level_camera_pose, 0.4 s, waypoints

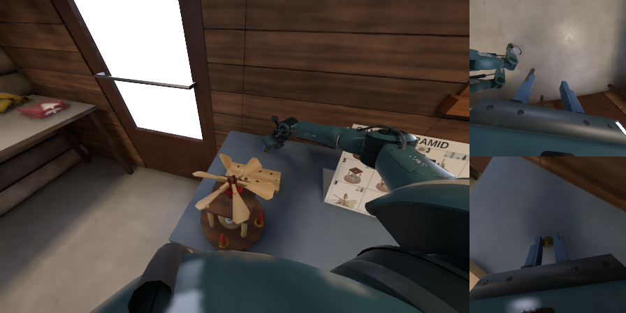R 165 517 617, -23 87 44, 89 0 46, 21. L -543 263 36, 1 100 0, -73 0 68, 51. Base. Head -20 43. Camera 548, 0 69 73, 100 0 0
R541629404477587544589500546021 L364566259501600500427500568051 B500500500 E500500

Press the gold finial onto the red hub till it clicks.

R538616399472587541583500556011 L364566259501600500428501569051 E499500
